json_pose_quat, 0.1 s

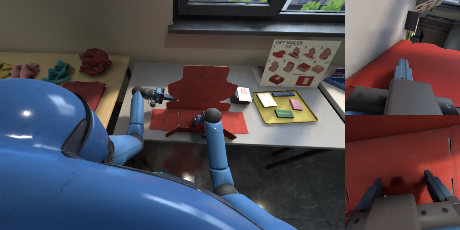R 515 38 779, 34 16 -93, 44 -90 0, 93. L 568 238 844, 40 -89 -21, 10 -19 98, 0. Base. Camera 89 29 1476, 48 23 -84, 43 -90 0
{"right": {"position": [0.515, 0.038, 0.779], "rotation": [0.043, -0.956, -0.219, -0.189], "gripper": 0.093}, "left": {"position": [0.568, 0.238, 0.844], "rotation": [0.615, 0.760, 0.167, 0.125], "gripper": 0.000}, "base": [0.000, 0.000, 0.000]}

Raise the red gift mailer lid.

{"right": {"position": [0.516, 0.038, 0.767], "rotation": [0.042, -0.956, -0.223, -0.185], "gripper": 0.094}, "left": {"position": [0.571, 0.239, 0.849], "rotation": [0.612, 0.764, 0.165, 0.122], "gripper": 0.001}}
